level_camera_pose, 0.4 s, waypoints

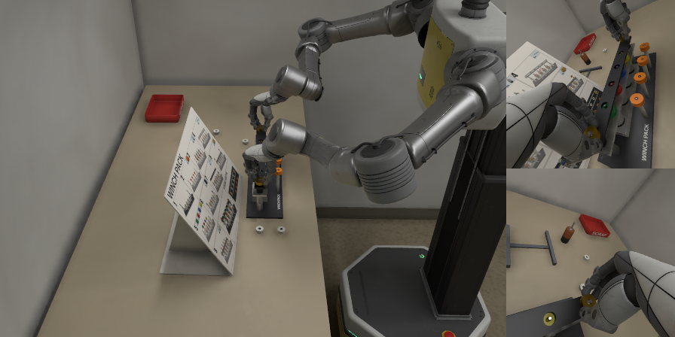R 24 866 1412, 0 100 -1, -67 0 74, 17, tips 16 35 133, 27 67 135, 7 71 136, -11 45 61. L 21 867 1127, 0 100 0, 67 0 -74, 18, tips 16 -35 134, 25 -67 135, 6 -70 135, -11 -45 61. Base. Camera 988, 0 59 81, 100 0 0
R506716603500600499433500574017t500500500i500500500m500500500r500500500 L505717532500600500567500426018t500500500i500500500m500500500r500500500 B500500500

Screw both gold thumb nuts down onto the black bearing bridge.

R506716604501600500433500575017t500499500i499501500m499501500 L504716531500600500567500426018t500501500i500499500m500499500
